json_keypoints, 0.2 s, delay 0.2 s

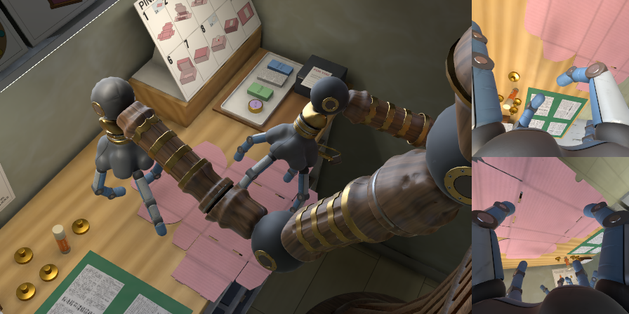R 461 -13 910, 27 38 -88, 25 86 45, 174, tips 0 -99 179, 94 0 179, 0 94 179, -98 0 180. L 692 188 949, -4 -2 -100, -46 -89 3, 40, tips 0 30 163, 144 0 160, 0 -30 163, -146 0 157. Base. Camera 122 736 1983, 32 -56 -77, -85 -53 4
{"right": {"points": [428.6, -59.2, 1015.8, 436.7, -96.3, 866.2, 485.6, 70.0, 953.4], "thumb": [0.0, -99.2, 179.4], "index": [94.4, 0.4, 178.9], "middle": [0.3, 94.4, 178.9], "ring": [-98.1, -0.2, 179.5]}, "left": {"points": [696.5, 190.0, 1069.3, 678.4, 161.2, 950.3, 706.0, 214.5, 948.4], "thumb": [0.0, 29.8, 163.0], "index": [143.8, 0.0, 159.6], "middle": [0.0, -29.8, 162.9], "ring": [-146.4, 0.0, 157.0]}, "base": [0.0, 0.0, 0.000]}

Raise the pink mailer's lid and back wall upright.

{"right": {"points": [416.7, -55.2, 1011.1, 438.2, -83.6, 865.2, 481.3, 67.6, 953.8], "thumb": [0.0, -92.5, 178.9], "index": [86.4, 0.4, 178.8], "middle": [0.3, 86.4, 178.8], "ring": [-91.3, -0.2, 179.1]}, "left": {"points": [702.2, 149.1, 1065.8, 675.9, 124.1, 947.6, 715.6, 168.7, 944.4], "thumb": [0.0, 29.9, 162.7], "index": [146.5, 0.0, 157.0], "middle": [0.0, -30.2, 162.9], "ring": [-145.8, 0.0, 157.1]}, "base": [0.2, 0.0, 0.000]}
